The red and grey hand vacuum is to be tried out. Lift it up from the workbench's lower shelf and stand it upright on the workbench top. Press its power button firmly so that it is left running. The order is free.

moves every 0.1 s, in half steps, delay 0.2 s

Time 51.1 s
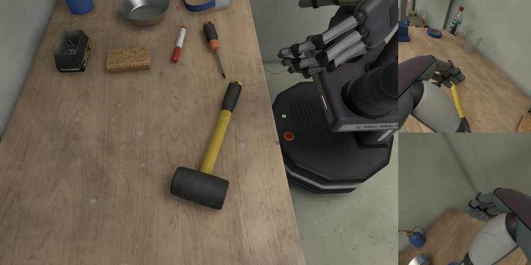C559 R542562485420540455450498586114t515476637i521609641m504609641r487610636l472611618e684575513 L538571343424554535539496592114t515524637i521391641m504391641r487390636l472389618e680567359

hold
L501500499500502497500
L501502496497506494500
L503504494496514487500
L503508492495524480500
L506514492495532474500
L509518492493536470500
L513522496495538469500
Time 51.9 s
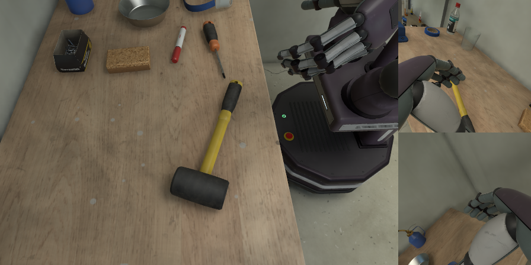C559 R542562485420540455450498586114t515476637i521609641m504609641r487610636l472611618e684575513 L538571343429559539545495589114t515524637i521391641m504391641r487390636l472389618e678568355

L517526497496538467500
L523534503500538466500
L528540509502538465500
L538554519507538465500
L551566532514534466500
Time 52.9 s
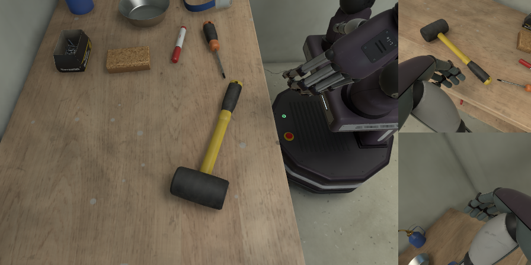C559 R542562485421540455450498586114t515476637i521609641m504609641r487610636l472611618e684575513 L556593351486572568572460557114t515524637i521391641m504391640r487390636l472389618e673570343

L577614564537478489500e596548507
L570622557534474486500e589544519
L560628544533470485500e576536526
L538628519521476479500e532512522
L510620487507486473500e480482508
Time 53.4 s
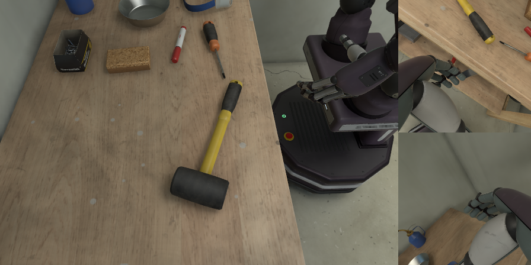C559 R542562485421540455450498586114t515476637i521609641m504609641r487610636l472611618e684575513 L569613363484555582563442552114t515524637i521391641m504391640r487390636l472389618e688578343

L489594466496498473500
L479564462489506477500
L482534470489508486500
L489514483
hold
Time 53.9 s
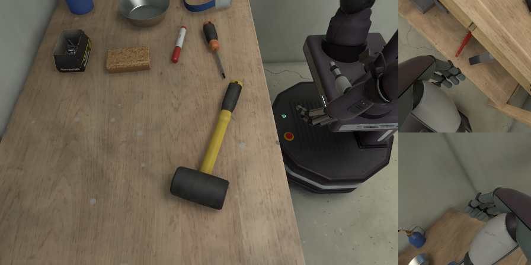C559 R542562485420540455450498586114t515476637i521609641m504609641r487610636l472611618e684575513 L572634362484552584548430552114t515524637i521391641m504391640r487390636l472389618e686576345

hold
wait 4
R500498500 L500502500
L500506500
Re496510501 L500512500e500512500
Re493516501 L500516500e500520500
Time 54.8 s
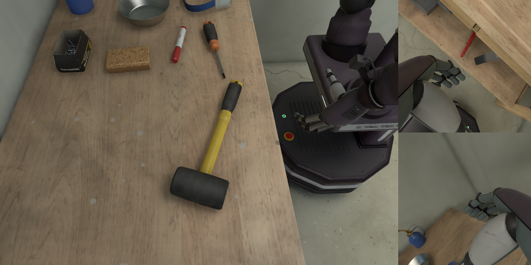C559 R542562485420540455450498586114t515476637i521609641m504609641r487610636l472611618e684575513 L571636360488555583547430554114t515524637i521391641m504391640r487390636l472389618e682574344

Re489522503 L500522500e501528499
Re489524503 L500524500e501530499
Re486526503 L499530501e500532500
R499498501e486530503 L500536500e500536500
Re483534503 L500540500e500540500
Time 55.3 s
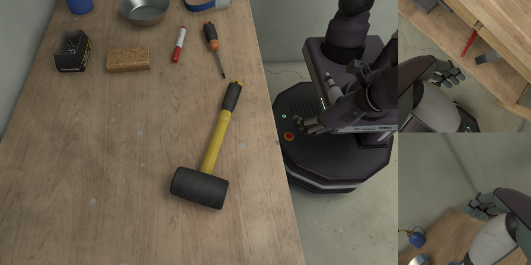C559 R542562485420540455450498586114t515476637i521609641m504609641r487610636l472611618e682579513 L571641360488555583547430554114t515524637i521391641m504391640r487390636l472389618e682578344

Re480536503 L500544500e500546500
R500498500e479540501 L500548500e500550500
Re477542500 L499550501e500552500
Re476542498 L500552500e500554500
Re473542498 L500556500e500554500
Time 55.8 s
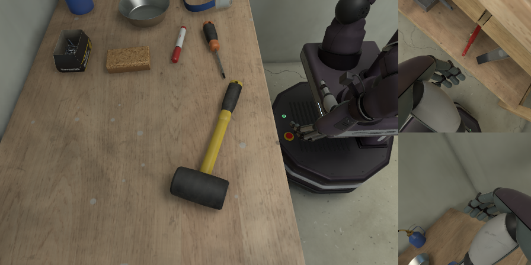C559 R542562485421540455450498586114t515476637i521609641m504609641r487610636l472611618e679585513 L571648360488555583547430554114t515524637i521391641m504391640r487390636l472389618e682585344

Re473542498 L500558500e500554500
Re473542498 L500560500e499554499
Re472542497 L500560500e497554500
Re470542495 L500560500e497554500
Re469542494 L500560500e499554501
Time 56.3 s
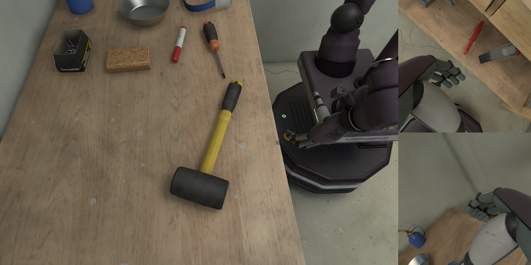C559 R542562485421541455450498586114t515476637i521609641m504609641r487610636l472611618e674593513 L571660360488555583547430554114t515524637i521391641m504391640r487390636l472389618e682596344

Re469542494 L500558500e500556500
Re468542493 L501558501e500556500
Re466542491 L501554501e500556500
Re465542490 L500552500e500556500
Re463542488 L500550500e500556500
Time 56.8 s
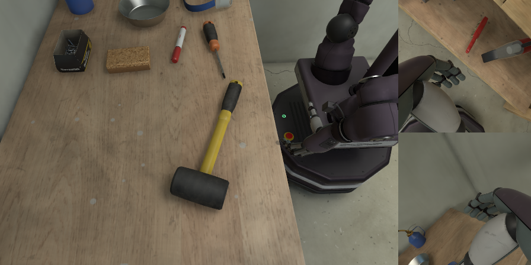C559 R542562485421541455450498586114t515476637i521609641m504609641r487610636l472611618e666603512 L571673360488555583547430554114t515524637i521391641m504391640r487390636l472389618e682609344

Re462542490 L500550500e500556500
Re461542488 L500546500e501556499
Re461540488 L500542500e501554499
Re465536487 L500538500e500546500
R500500500e470530490 L499534501e500538500
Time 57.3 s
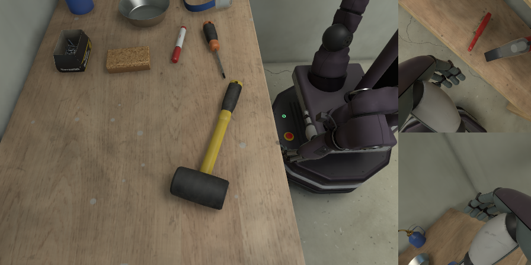C559 R542562485421541455450498586114t515476637i521609641m504609641r487610636l472611618e660610510 L571682360488555583547430554114t515524637i521391641m504391640r487390636l472389618e682619344

Re476524490 L500530500e500530500
Re482520493 L500524500e500524500
L500520500e500520500
L500514500e500514500
R500502500
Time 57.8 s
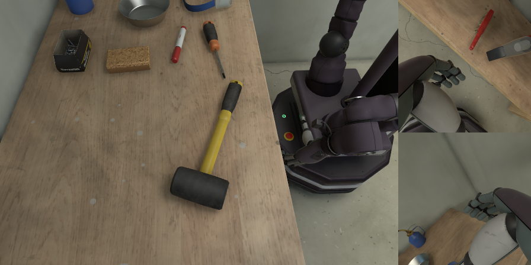C559 R542562485421541455450498586114t515476637i521609641m504609641r487610636l472611618e654616507 L571689360488555583547430554114t515524637i521391641m504391640r487390636l472389618e682626344

hold
hold
L500502500
L492512491503500503500
L482524481507500507500
L461546469510502516500
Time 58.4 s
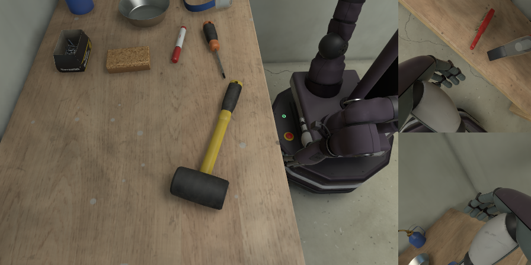C559 R542562485420540455450498586114t515476637i521609641m504609641r487610636l472611618e652617507 L571691360488555583547430554114t515524637i521391641m504391640r487390636l472389618e682628344

L442566461511504526500
L423580464507506533500
L410586476500506540500
L404580505491506542500e409498455
L404568530481506544500e414498467
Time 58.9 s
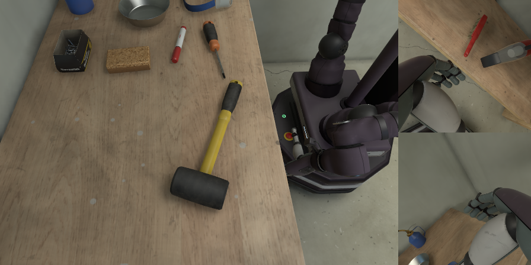C559 R542562485420540455450498586114t515476637i521609641m504609641r487610636l472611618e653617507 L563700355484548586557433548114t515524637i521391641m504391640r487390636l472389618e673627339

L409554556471506539500e417490486
L413542571466504536500e414478512
L419534585461502532500
L421530594460500531500
L421524600459498529500
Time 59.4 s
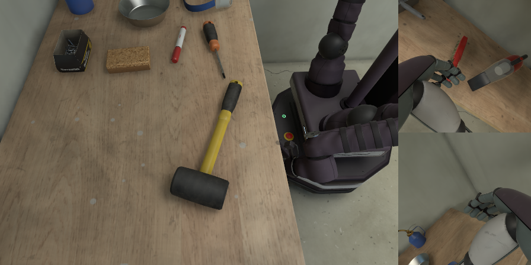C559 R542562485420540455450498586114t515476637i521609641m504609641r487610636l472611618e653617507 L543714360475553581575457551114t515524637i521391641m504391640r487390636l472389618e655625333

L423524604457498528500
L423526607456496524500
L421530611455494522500
L417532609455492519500e381490676
L415534608455490519500
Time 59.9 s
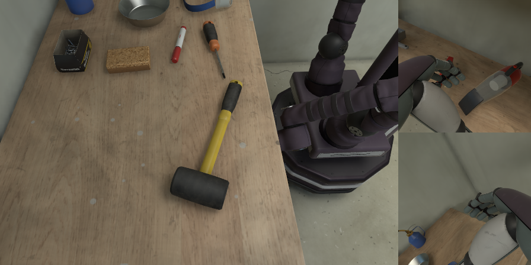C559 R542562485420540455450498587114t515476637i521609641m504609641r487610636l472611618e652617507 L527720378463568564580489559114t515524637i521391641m504391640r487390636l472389618e633617351

L410540605457486517500
L407544600457484517500
L400550592460480514500
L399556582463480514500
L393564571467476512500
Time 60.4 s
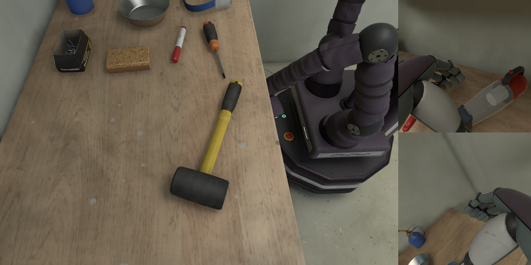C559 R542562485420541455450498587114t515476637i521609641m504609641r487610636l472611618e652617507 L508728398451579537575517564114t515524637i521391641m504391640r487390636l472389618e610619390

L392570561469476511500
L389576550474474508500
L391582540479474507500
L397584526486472506500
L405580515489474506500
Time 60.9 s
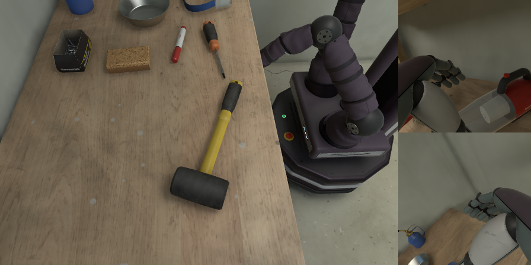C559 R542563485420541455450498587114t515476637i521609641m504609641r487610636l472611618e652617507 L485741410441580509563539568114t515524637i521391641m504391640r487390636l472389618e596642427

L424566505493478504500
L442548501494484503500
L467528498
L484512498
hold
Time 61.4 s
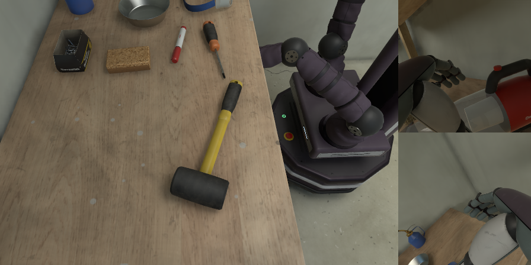C559 R542563485420540455450498587114t515476637i521609641m504609641r487610636l472611618e653617507 L466757413438578491548547574114t515524637i521391641m504391640r487390636l472389618e578666428

hold
hold
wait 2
L500494500
hold
hold
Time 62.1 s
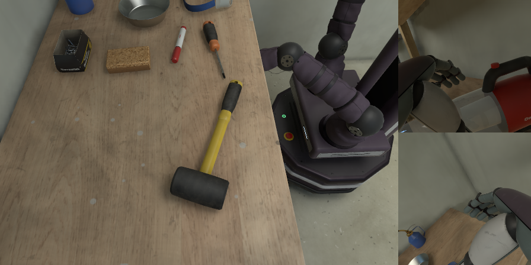C559 R542563485421540455450498586114t515476637i521609641m504609641r487610636l472611618e653617507 L465758412438578490548547574114t515524637i521391641m504391640r487390636l472389618e578666428

hold
L501498499
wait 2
L492508497
L482518493
L468536490
L456548487
L452556488
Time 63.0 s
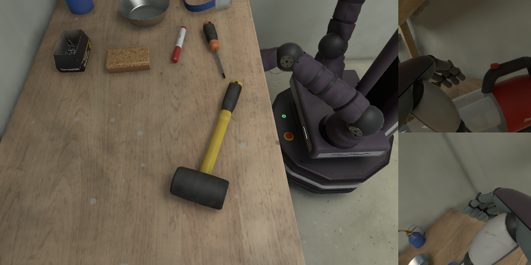C559 R542562485421540455450498586114t515476637i521609641m504609641r487610636l472611618e653617507 L464758412438578490548547574114t515524637i521391641m504391640r487390636l472389618e577667427

L453556490
L462548493
L469538494
L482522496
hold
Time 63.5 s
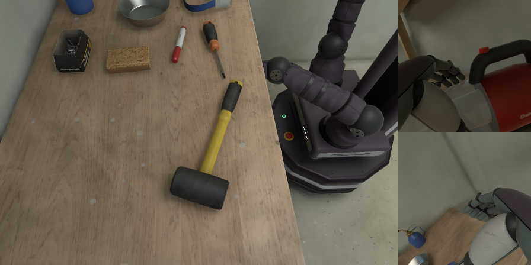C559 R542563485421540455450498587114t515476637i521609641m504609641r487610636l472611618e653617507 L455769410439578490548547574114t515524637i521391641m504391640r487390636l472389618e569680423

L499502499
hold
hold
Lt500496502i500505500m500505500r500505500l500504502
hold
Li500505500m500505500r500505500
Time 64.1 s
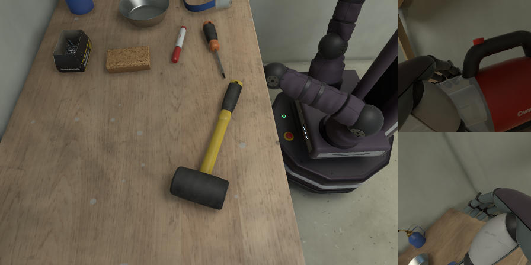C559 R542563485421540455450498586114t515476637i521609641m504609641r487610636l472611618e653617507 L452772410438578490548547574114t515524638i521392641m504392640r488391636l472390619e568684422

Lt500494501i500505500m500505500r500505500l500507501
Lt500493501i500505500m500505500r500505500
Lt500494500i500505500m500505500r500505500l500505500
Lt500495500i500505500m500505500r500505500l500504500
Lt500499500i500505500m500505500r500505500l500504500
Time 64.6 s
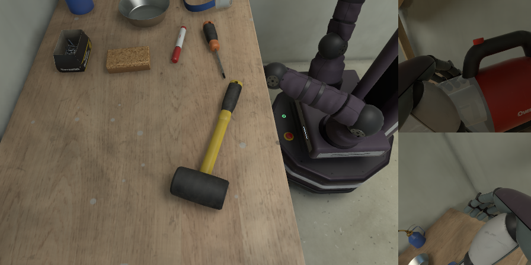C559 R542563485421540455450498586114t515476637i521609641m504609641r487610636l472611618e653617507 L452772410438578490548547574100t515515640i521400641m504400640r488399636l472399621e568684422

Lt500501500i500500501m500505500r500505500l500504500
Lm500505500r500505500l500504500
Lt500493501i500504500m500501500l500502500
Lt500478503i500512500m500504500
Lt501464502i500519499m500508499
Lt501461501i499521500m500511499r500506500
L500492500i499522499
L499482499m500512499
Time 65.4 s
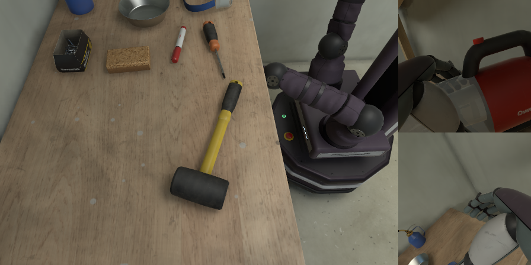C559 R542563485421540455450498586114t515476637i521609641m504609641r487610636l472611618e653617507 L453772410438578490548547574091t515510640i521402641m504405640r487407636l472406621e568684422

L499468499
L500448500501500501500e510464502
L500436500e513456502
L503436500e511458503
L503452500
hold
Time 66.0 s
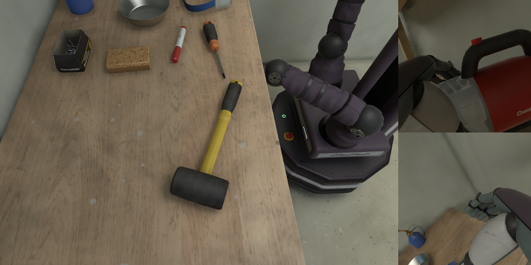C559 R542562485421540455450498586114t515476637i521609641m504609641r487610636l472611618e652617507 L452766410438578490548547574091t514511640i520403641m503406641r487408636l472406621e569680422

hold
hold
hold
L515482507500502500500
L532472513500504500500
L561452519500510500500
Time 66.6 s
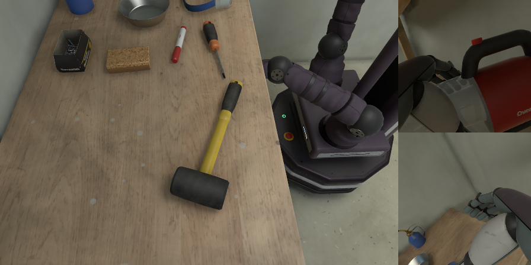C559 R541563485421540455450498586114t515476637i521609641m504609641r487610636l472611618e653617507 L452762410438578490548547574091t514511640i520403641m503406641r487408636l472406621e570676422

L582436515500514500500
L599424492500518500500
L602418464500522500500e590402538
L595422426499522499500e582418529
L586430396499522499500t503462501m501510499e562426503
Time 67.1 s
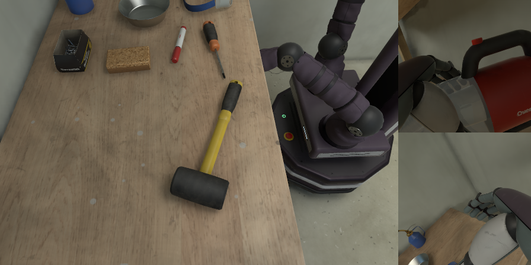C559 R542563485421540455450498586114t515476637i521609641m504609641r487610636l472611618e653617507 L463754413437578495553547571091t514511640i520403641m503406641r487408636l472406621e579664427

L573440375499520499500e531424461
L564448365500520497500
L555454365501520499500
L552458365500520500500
L551460366501520501500
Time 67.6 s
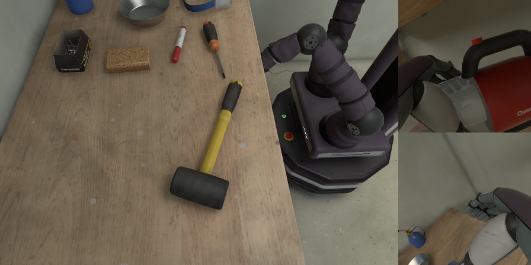C559 R541563485421540455450498586114t515476637i521609641m504609641r487610636l472611618e653617507 L480741394438578504563547561091t515511640i520403641m504406641r487408636l472406621e590646425

L554462366501520501500e504440353
L556462366501520501500e516446353
L559464366500518500500e524456356
L564464368500518500500e535460353
L568464369500518500500e550462353
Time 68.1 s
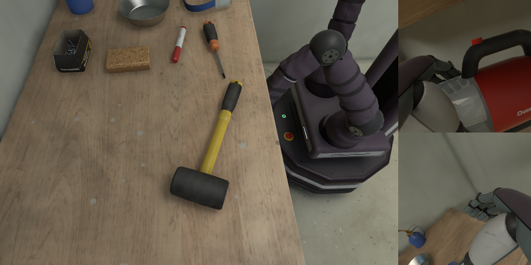C559 R542563485421540455450498586114t515476637i521609641m504609641r487610636l472611618e653617507 L491735367439578513571547552091t515511640i520403641m504406641r487408636l472406621e590632397

L575464373500518500500
L580462376500518500500
L587462381500518500500
L594460385500518500500
L601460392500518500500
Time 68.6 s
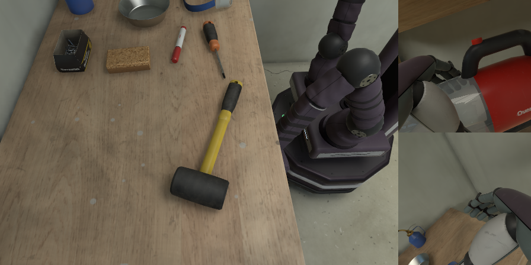C559 R542562485421540455450498586114t515476637i521609641m504609641r487610636l472611618e653617507 L504729341441578520577547543091t515511640i520403641m504406641r487408636l472406621e600624368

L607460398500518500500
L611460408500518500500
L618458415500518500500
L625458425500518500500
L629456432500518500500
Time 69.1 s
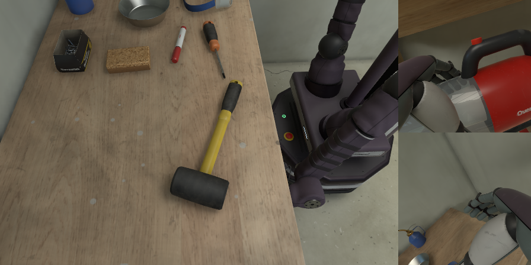C559 R542562485421540455450498586114t515476637i521609641m504609641r487610636l472611618e653617507 L524722320445578528582546533091t515511640i520403641m504406641r487408636l472406621e620621348

L634458442500518500500
L635456449500516500500
L633458459500516500500
L626460466500514500500e591506501
L603468477500512500500e569506505
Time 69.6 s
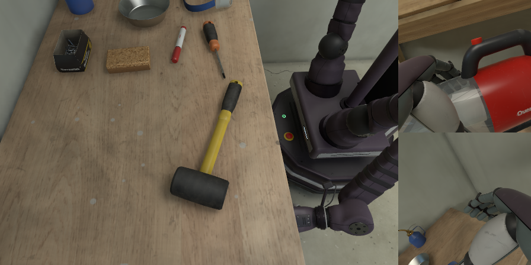C559 R542562485421541455450498586114t515476637i521609641m504609641r487610636l472611618e652617507 L550715307448578534585547523091t515511640i520403641m504406641r487408636l472406621e643620341

L578474485501508499500e551506506
L545482492501506499500e528504503
Le513502499
hold
hold
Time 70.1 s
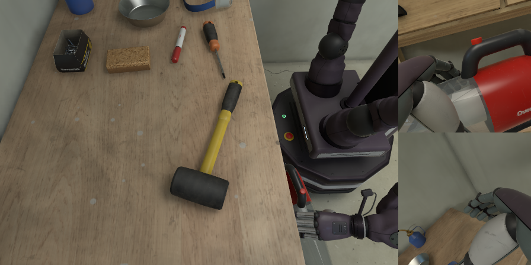C559 R542562485421540455450498586114t515476637i521609641m504609641r487610636l472611618e653617507 L570710302451578538587547517091t515511640i520403641m504406641r487408636l472406621e657621342

hold
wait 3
L501494501
hold
hold
L500492500t503463501i501522500m500510499
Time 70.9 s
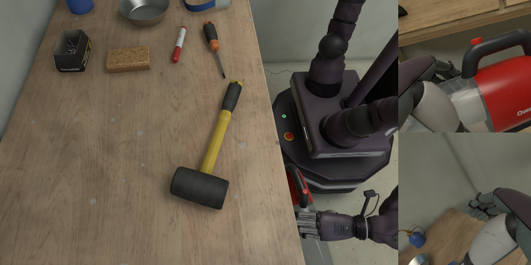C559 R542562485421540455450498586114t515476637i521609641m504609641r487610636l472611618e653617507 L571710302451578539587546516091t515511640i520403641m504406641r487408636l472406621e657621342

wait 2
R501496501 L501492499499500501500
R501490501e500492500 L503484500e508494500
R501480501e500480500 L503474500e508482500
R500466503e501466501 L501460501e507468499
R501454504e501454501 L500448500e503454500
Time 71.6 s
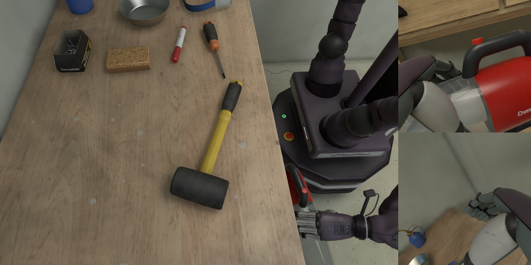C559 R542562485420541455450498586114t515476637i521609641m504609641r487610636l472611618e652617507 L571710302451578538587547516091t515511640i521403641m504406641r487408636l472406621e658621342

R501444504e497446500 L500438500e507448501
R503434503e490442496 L500426500e518446504
R501432501e489442494 L503426500e520446506
R501436501e493442496 L503430500e516446504
R500442503e497444497 L503436500e507446501
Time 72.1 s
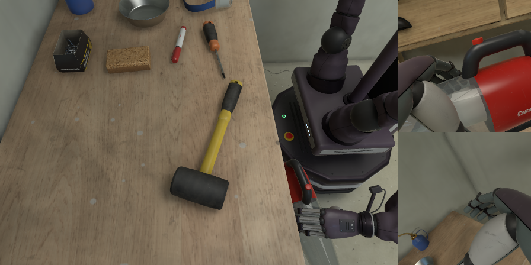C559 R542553485421541455450498586114t515476637i521609641m504609641r487610636l472611618e652608507 L571700302451578538587547516091t515511640i521403641m504406641r487408636l472406621e659612342

R500444503e500444500 L501436499e506446500
R501446501e501444501 L500438500e503444500
R501444501e501444501 L501438499e503444500
R501442501e500444500 L501438501e504444501
R501444504e500444500 L503438500e504444501
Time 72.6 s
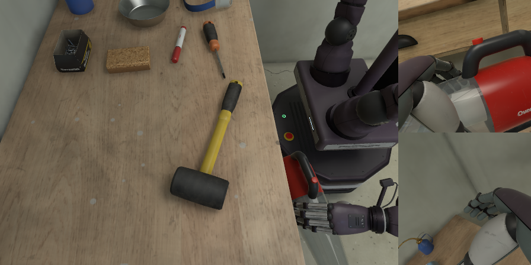C559 R542540485421541455450498586114t515476637i521609641m504609641r487610636l472611618e651597506 L571688302451578538587547516091t515511640i521403641m504406641r487408636l472406621e660601343

R501444504e500444500 L503436500e507446501
R501446504e501446501 L503438500e503444500
R501444501e500444500 L501438501e504444501
R501444501e500444500 L501438501e504444501
R500444503e500444500 L501438501e504444501
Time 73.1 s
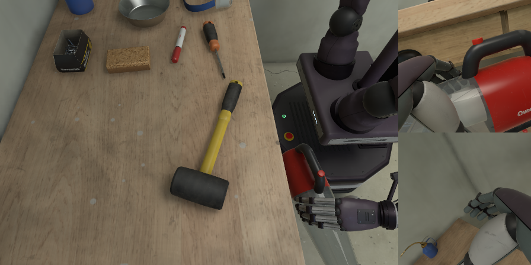C559 R542529485421541455450498586114t515476637i521609641m504609641r487610636l472611618e651586506 L571677302451578538587547516091t515511640i521403641m504406641r487408636l472406621e660590343

R501444504e501444501 L501438499e503444500
R501444504e500444500 L501438499e503444500
R503444503e500444500 L501438499e504446501
R501446501e501446499 L501438501e504446501
R501446501e500446500 L501438501e504446501
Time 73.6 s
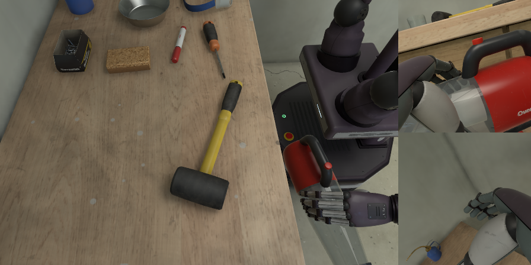C559 R542518485421541455450498586114t515476637i521609641m504609641r487610636l472611618e651574506 L571666302451578538587547516091t515511640i521403641m504406641r487408636l472406621e660579343

R500446503e501446501 L501440501e504446501
R501450504e506446503 L503444500e499444499
R501458504e514450506 L503454500e489446497
R501472504e513464504 L503466500e484460496
Le489478497
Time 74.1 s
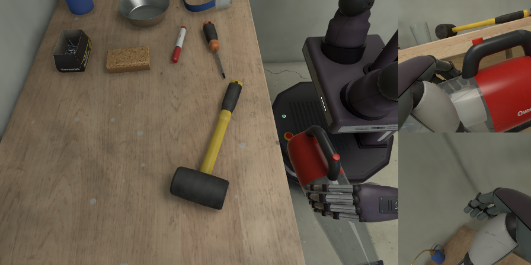C559 R542507485421541455450498586114t515476637i521609641m504609641r487610636l472611618e651563506 L571655302451578538587547516091t515511640i521403641m504406641r487408636l472406621e660567343

hold
hold
L501488501
L500474500
L499454501
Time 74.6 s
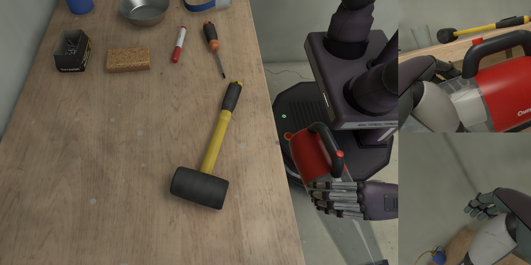C559 R542504485421540455450498586114t515476637i521609641m504609641r487610636l472611618e653559507 L571652302451578539587547516091t515511640i521403641m504406641r487408636l472406621e657562342

L497422503
R503498503 L494392503
L486368506
L479356507e558506530
L469352511500502500500e538504524
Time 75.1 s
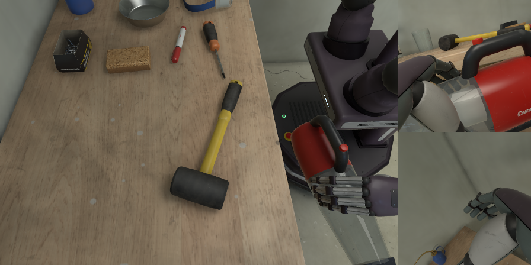C559 R542504485421541455450498586114t515476637i521609641m504609641r487610636l472611618e652559507 L570643303451578539587547516091t515511640i521403641m504406641r487409636l472406621e666563345

L459352515e520500517
L446358516501504501500e500496508
L433364521
L419374523500504503500
L408384526
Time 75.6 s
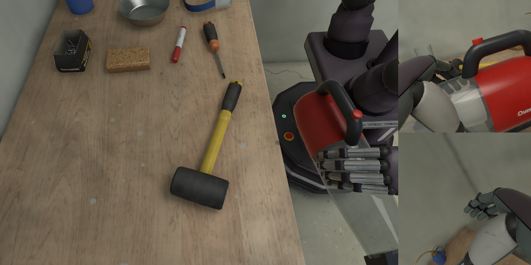C559 R542504485420540455450498587114t515476637i521609641m504609641r487610636l472611618e653559507 L563615305452578539587546515091t515511640i521403641m504406641r487409636l472406621e673563350

L394398529499504501500
L385410531
L377426531500504500500
L371438531
L365452531
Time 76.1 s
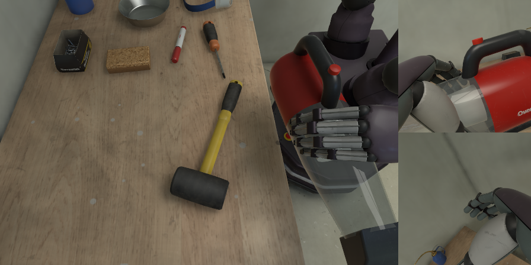C559 R542504485420540455450498587114t515476637i521609641m504609641r487610636l472611618e653559507 L544593309453578540588546512091t515511640i521403641m504406641r487409636l472406621e663561348

L363462531
L361470533t501463500i499522499r501505499
L361478530500498503500
L360486528
L360494525500496503500
